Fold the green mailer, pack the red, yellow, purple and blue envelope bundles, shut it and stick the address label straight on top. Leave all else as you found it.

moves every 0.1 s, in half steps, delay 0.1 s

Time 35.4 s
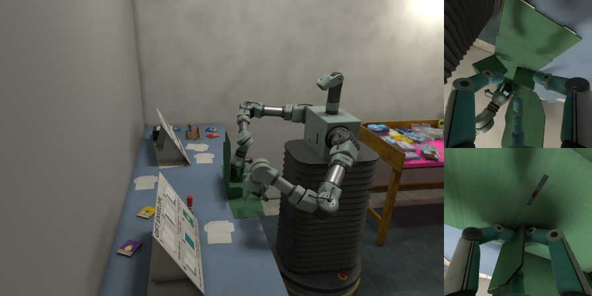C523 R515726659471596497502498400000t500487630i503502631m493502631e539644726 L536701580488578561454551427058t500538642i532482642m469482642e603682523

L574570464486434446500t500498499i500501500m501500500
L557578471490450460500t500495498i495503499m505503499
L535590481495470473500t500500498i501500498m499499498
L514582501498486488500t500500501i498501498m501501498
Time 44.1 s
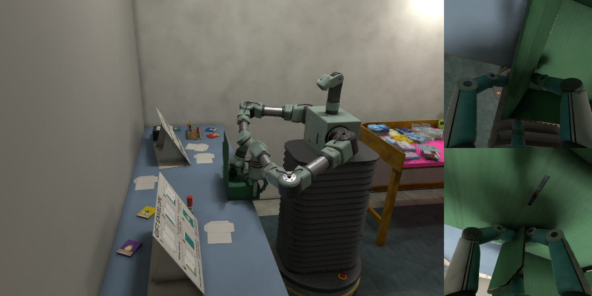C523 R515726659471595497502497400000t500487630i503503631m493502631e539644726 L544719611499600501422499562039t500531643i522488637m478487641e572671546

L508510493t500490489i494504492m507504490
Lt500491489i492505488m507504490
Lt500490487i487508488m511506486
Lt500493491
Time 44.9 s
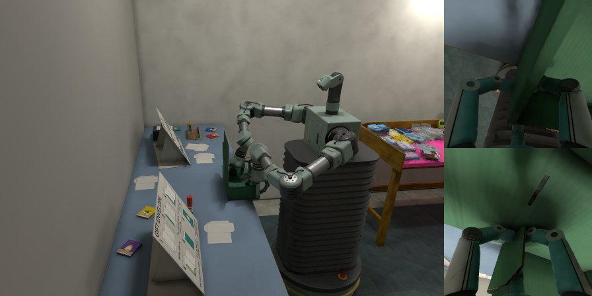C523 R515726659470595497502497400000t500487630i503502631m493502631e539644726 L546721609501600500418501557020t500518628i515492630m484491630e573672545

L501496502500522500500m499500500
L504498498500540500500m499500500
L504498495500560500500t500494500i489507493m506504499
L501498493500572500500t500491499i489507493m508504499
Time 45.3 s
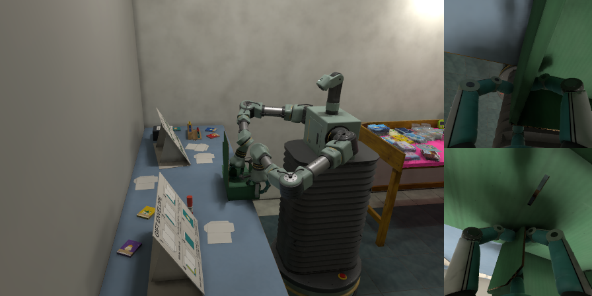C523 R515726659471596497502497400000t500487630i503502631m493502631e539644726 L546721608501600500427500568024t500524631i513491628m482490631e573671545

L497498495498578501500m507504498
L492498498498578505500t500497499m505502498
L487500498500574512500t500501500i496504497m501500500
L483500498498566522500t500503501i499503499m500498500
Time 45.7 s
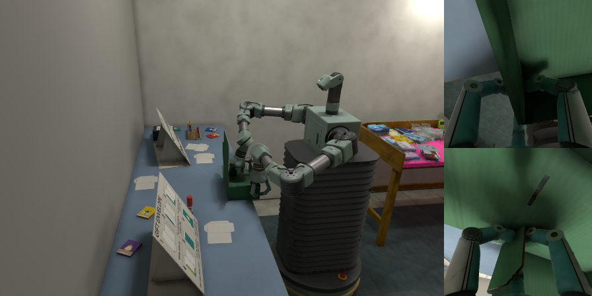C523 R515726659470595497502497400000t500487630i503502631m493502631e539644726 L546721607499600499464500593015t500517631i508492628m484493632e573666543

L483498498498544533500t500503501i502503501m500497500
L482498496499524544500i505502503e522506477
L485500497499508548500t500501500i506501503m500500499e525518475
L489500497500502546500t500499499i503503501m502501498
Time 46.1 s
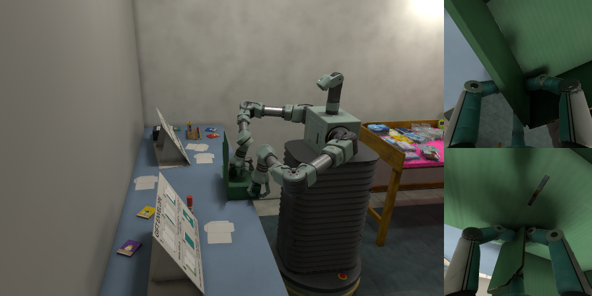C523 R515726659470595497502497400000t500487630i503503631m493502631e539644726 L543721607479598500488497599019t500522633i510492629m483490632e575664539

L493500499503498530500t500496499i497504498m506503496
L496498500504498516500t500492497i492506494m510506493
L496498502506500506500t500489496i488508490m512507491
L498498505505500502500t500492496i490508490
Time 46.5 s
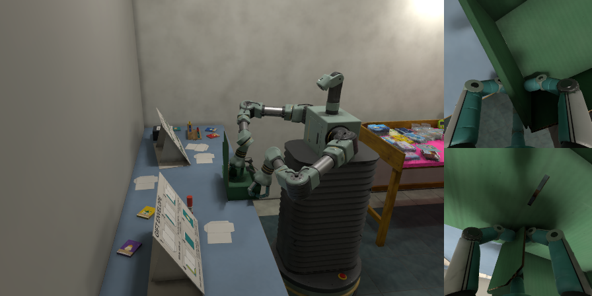C523 R515726659471596497502497400000t500487630i503502631m493502631e539644726 L541721606463593501489494599011t500518632i508494628m490494627e578667537

L499496510t500491497i489509491m509507494
L498494513m509507494
L498494513t500490497i489511491m510508492
Lt500490496i488512489m512510490
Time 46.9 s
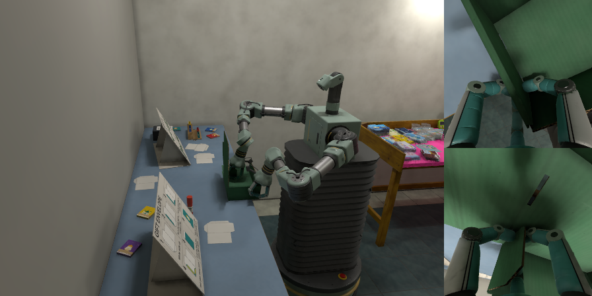C523 R515726659470596497502498400000t500487630i503502631m493502631e539644726 L541720606462593503488492599007t500516633i506494628m493494627e579667536

Lt500490496m512511488
Lt500489496i487514488m513511487
Lt500489495m514512486
L497500511
L498506508503502501500t500489494m514513484
L498512508504502500500m514513483
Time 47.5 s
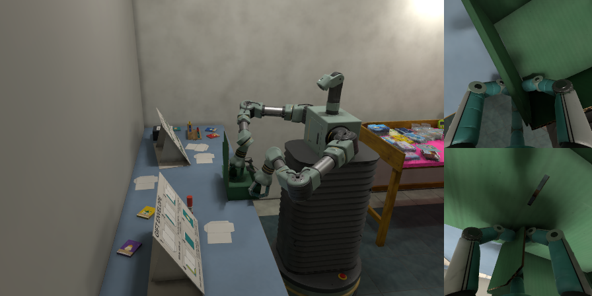C523 R515726659470595497502498400000t500487630i503502631m493502631e539644726 L541720606462593503488492599006t500515634i506494630m493493629e579667536

L498518508506502499500
L498524508506500499500i487515487m514513482
L498530508506500499500t500485488i485511489m512509491
L498532508
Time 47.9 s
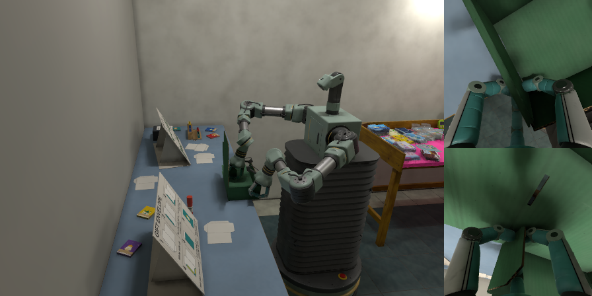C523 R515726659470595497502497400000t500487630i503502631m493502631e539644726 L541720606461592507489488599006t500515634i506494628m493494627e581668535

L498532508
hold
hold
hold
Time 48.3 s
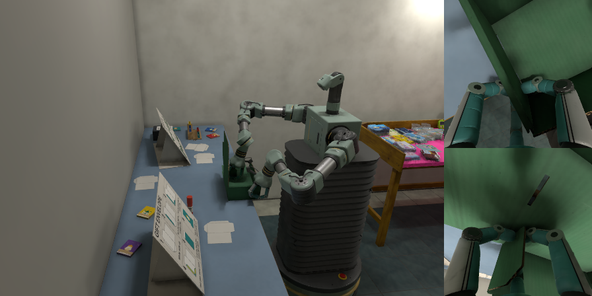C523 R515726659470595497502497400000t500487630i503502631m493502631e539644726 L541722607460591508489486598007t500513630i505491630m493491629e582670534

hold
R508522510504500500500t500508496i490494491m513494491 L500512504501500497500t500488493i486514487m512512489
R511506512t500502499i498499498m504498498 L500502504
R514490513504502500500t500499500i501501500m499500500 L500494504
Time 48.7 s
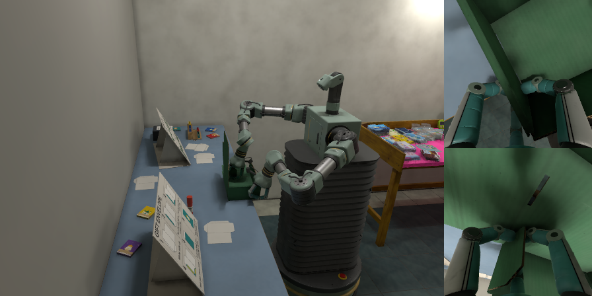C523 R515726659471596497502498400000t500487630i503503631m493503631e539644726 L541722607461592508489487598007t500513630i505491630m493491630e582670534

R516470516503498501500i501500500m500499500 L502490504
R514444522499476507500t500498500i502500500m500500499 L505488504
R513424532499448514500t500500499i500500499m501500499 L506490503
R516422546495428523500t500493501i507505500m493505500e542448602
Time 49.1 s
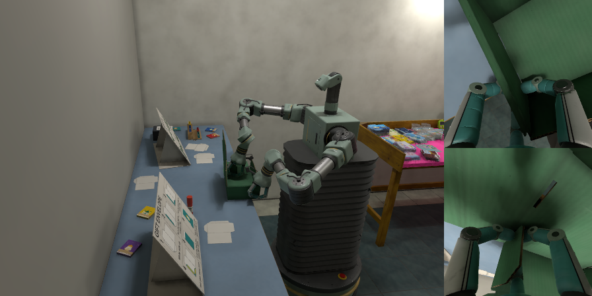C523 R516720662470595496509499400005t500485631i506503631m491503632e540641729 L541721607462592508489487598006t500513631i504492631m493491631e581670534

R518432558489422531500t500494501i507505500m494504500 Lm513512487
R523446558482424535500t500487501i514508501m488508500
R525458546480428534500t500496501i507503501m496504501 Lt500487492
R522468506476438522500t500491501i511506501m491507501e557516587
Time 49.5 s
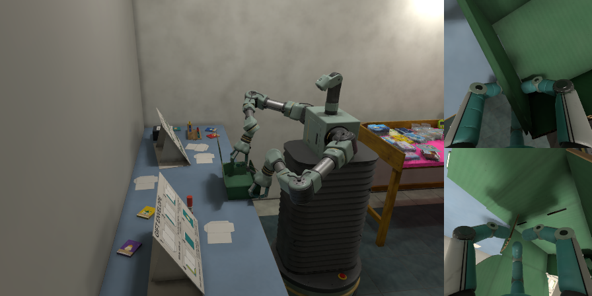C523 R519709671460588474551498414026t500475632i515510632m483509632e549634749 L541721607462592508489487598006t500513631i504492631m493492631e581669534

R517474464475448509500t500495501i507504501m494504501
R512478425477458495500t500498500
R509480404478464489500t500501500i498499500m502499500
R508480393478468485500t500505501i499499500m501499500e460500440 L502500499
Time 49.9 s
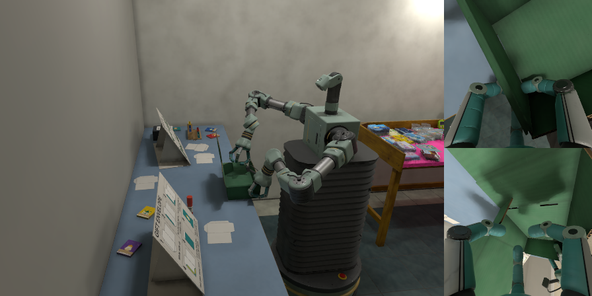C523 R522705664467580450575490435040t500470632i523514633m477513633e555636760 L541721607462592508489487599006t500513631i504492631m493492631e581669534

R508480389478468485500t500500501i496497498m505497498
R509480391479468482500t500505500i497498500m503498500
R509480391479468482500t500510499i493496500m508496500
R509480391479468482500t500512500i491495501m509495501
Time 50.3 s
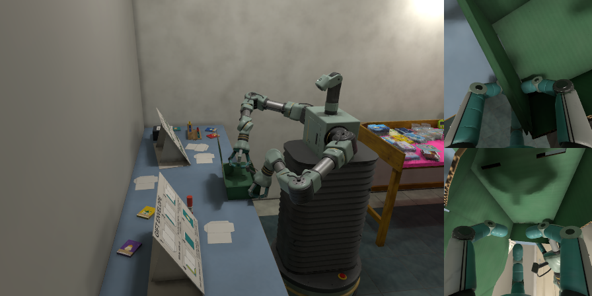C523 R524701645486576436584476452030t500475633i519511632m481511632e549636749 L541721607462592508489487599006t500513631i504492631m493492631e581669534

R508480389478468485500t500504499i496498500m504498500 L503500501
R507484391478470485500t500503500i496497500m505497500 L502500499
R505492392477472487500t500503500i496497500m505497500
R500506391478480489500
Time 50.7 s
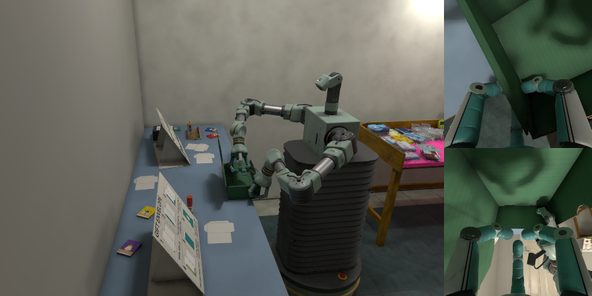C523 R525699626506568427588462472014t500483633i513507633m488507633e542643737 L541722607462592508489487599006t500513631i504492631m493492631e581670534

R495520391480490493500t500505500i495498500m505497500
R497526399486496496500t500505500i495498500m505497500
R501528415491500500500t500505500i495498500m505497500
R504530441t500505500i496497500
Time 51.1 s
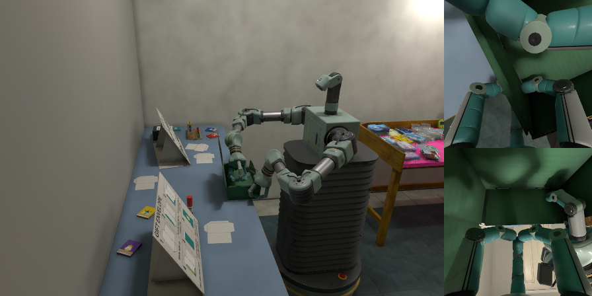C523 R525702607514560421588456483002t500489633i508504633m494503634e539655722 L541722607462592508489487599006t500513631i504492632m493492631e581670534

R505534468t500505500i496498499 L501500502
R502532487t500502498i496498497m505498497 L501506502
R504534498t500505496i490494492m510494492 L501510502
R504538503t500510493i485489486m516490485 L502516504
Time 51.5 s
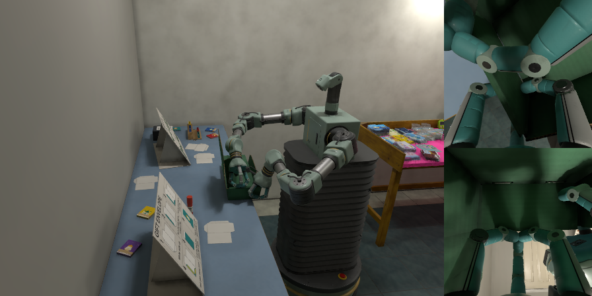C523 R525705601513558420589457483000t500493632i505505634m494504634e538658715 L541722607461592508489486598006t500513631i504492632m493492631e582670534

R504538503t500513490i481487481m520488480 L502522504
R505538504503500496500i481487482 L502522504
Rm520487482
Ri482487483
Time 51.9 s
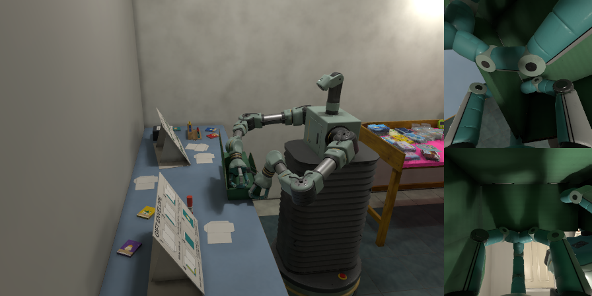C523 R525706600513558419589457484000t500495631i505505632m495504633e538660714 L541722607460591509489486598006t500513631i504492631m493492631e582671534

hold
hold
R505512518 L501510506489502497500
R505488534 L500500509481502494500t500488493i487513487m512511488
R504470566508500498500 L499494510477502495500t500489494i488513488m511511489
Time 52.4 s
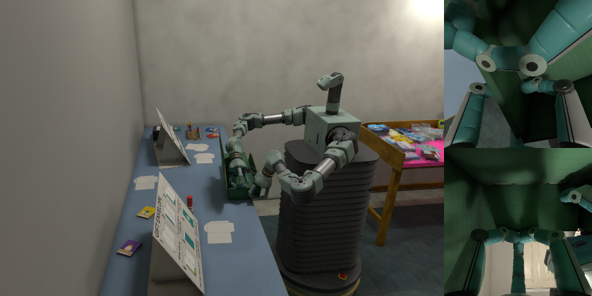C523 R525706601513558420589457483000t500495631i505505632m495504633e538660714 L541722607461592507489488599006t500513631i504492631m493492631e582671534

R501456593511496503500 L499492507477500496500t500492496i491509492m508508493e455460538
R487442619518490515500 L502488499484500500500t500497498i497503498m503502498e472462520
R475444634521484523500t500512490m519489482 L507482492490500499500t500500499i500499500m500499500e485460506
R476460648520486521500t500507493i488492488m513493488 L502462487496500493500t500502499i502499500m499499500
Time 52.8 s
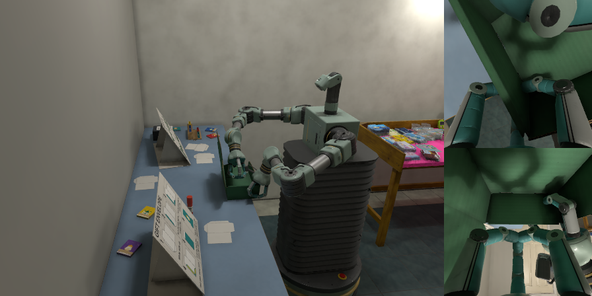C523 R523699617513564424591462483000t500494632i505504633m495503633e539652725 L540721608463593497489500599006t500514632i505492632m493492631e574664540

R484478655515496510500t500502497i496497495m505498495 L494438489501500486500t500503499i502498500m497498500
R499496660508508498500t500489501i510505500m490506500 L485412494503500480500t500504500i503498500m497498500
R507506655502514492500t500496501i504502500m496503500 L482402501502504478500t500503500i505498500m496498500
R512514635501514490500t500489502i510506501m490506500 L481412511500522484500t500507501i512496501m491497501
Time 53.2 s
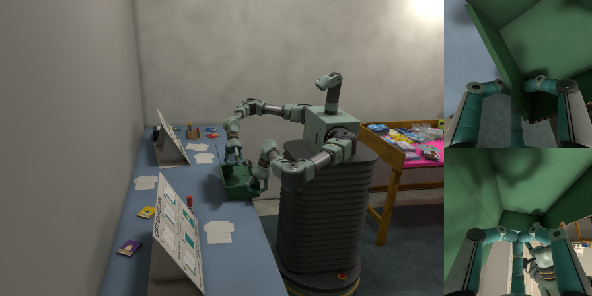C523 R520696644510571430593469481006t500488632i509505632m491505632e545645744 L539711606471596497489500599014t500518631i508490632m490490631e574656539

R510516606501510493500t500485502i514508501m486508501 L481432524498544492500t500501501i508499501m494500501
R505516572500506496500t500481501i517510501m483510501 L478460535498568501500i505501501
R503514551i513507501 L476478543498584508500t500495501i499504500m502503501
R500512538i507504501 L473490547499592514500t500497499i497504498m503503499
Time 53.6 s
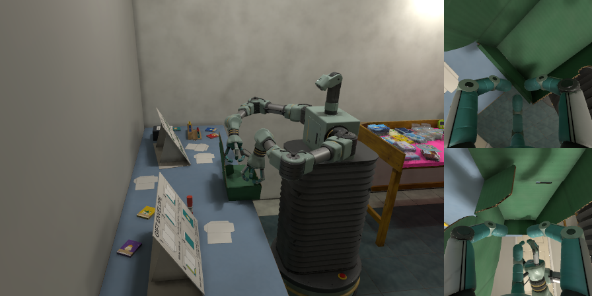C523 R521699662508570429590465476041t500470634i524514633m476514633e555647760 L536700610475597503517501599023t500520632i516489633m483490632e572647541

R498510538e514502517 L474492548498596517500t500496500i497502500m502502500
R499510539 L476492547498598517500t500496500i496502500m504503500e494506506
R497510540 L476492547498598517500
R499512539 L475496546498596517500t500496500i496502500m504502500
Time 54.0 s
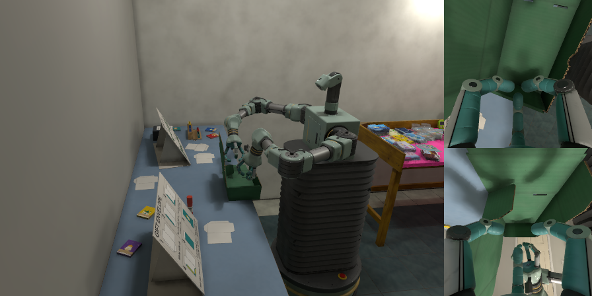C523 R520701668508570429590465475050t500467634i528516634m472516633e558648764 L531699619472595517567507574014t500515632i513493632m487493632e571645542

R496514539t500499502i504502504m497502504 L472502545498592517500t500496500i496502500m504502500
R492518539t500498503 L475532538499574514500t500496500i496503500m504502500
R486524542t500497503m497502504 L480566529500552509500t500496500i496503500m504502500
R479530541t500492509i505503508m495503508 L485604519500528504500t500495500i496503500m504503500
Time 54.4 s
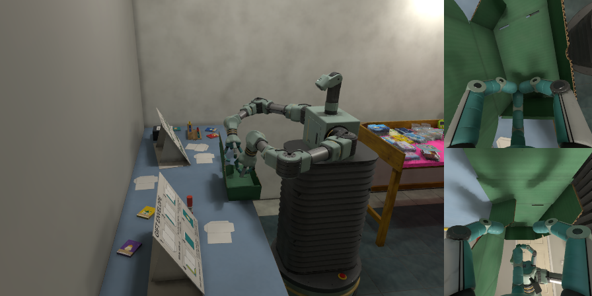C523 R519704676508570429590465475056t500465636i532518637m469518637e561649768 L527702626476593529594515532004t500510633i508495633m492495633e569647544

R474532537 L486618512t500495500i496502500m504503500
R482524526t500496505i503502505 L492592507501504502500t500499499i498501498m502501498
R491512512 L497548504t500494495i491505493m509505493
Lt500489491i485509487m515509487
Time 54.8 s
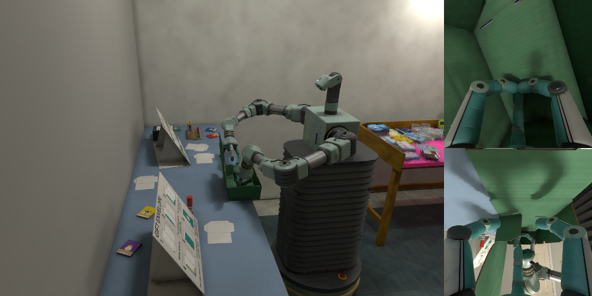C523 R515710682509570429590464476068t500458644i536521644m464521644e562652768 L524720629477592531596516524000t500508633i507496633m493496633e568658547

Lt500485488i480511482m519511482
Lt500485489
hold
Li482510483
L503496496
R501498497 L504496495
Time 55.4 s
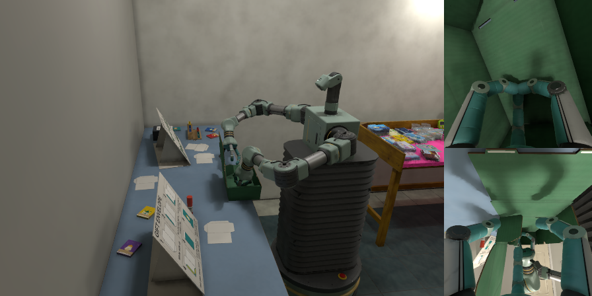C523 R515710682508570429590464475068t500459644i536521645m464521644e562653768 L524720629477592531596516524000t500506632i505497632m494497632e568659547

hold
hold
hold
L502512499
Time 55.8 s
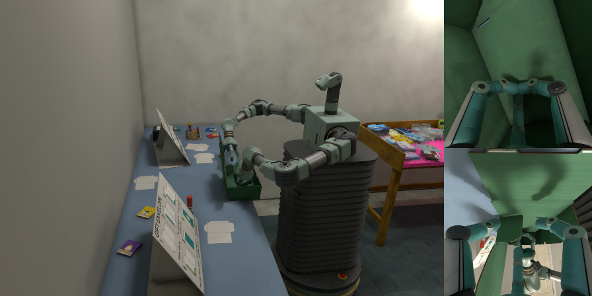C523 R514710682508570429590465475068t500459644i536521645m464521644e562653768 L524720629477592531596516524000t500506632i505497632m494497632e568659547

R503498496 L503524496
R504502486 L503534496
R508506473 L503532496
R512514455 L504528498
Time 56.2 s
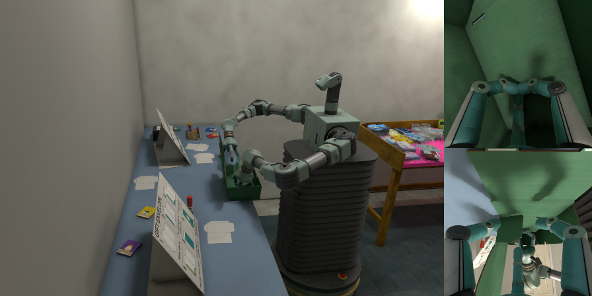C523 R514710681508570429590464475068t500459644i536521645m464521644e562653768 L524724628477592531596516524000t500506632i505497632m494497632e569661547

R516518441 L504524500
R533516432 L506526499m518510484
R548508428
R547502420 Lm517510484
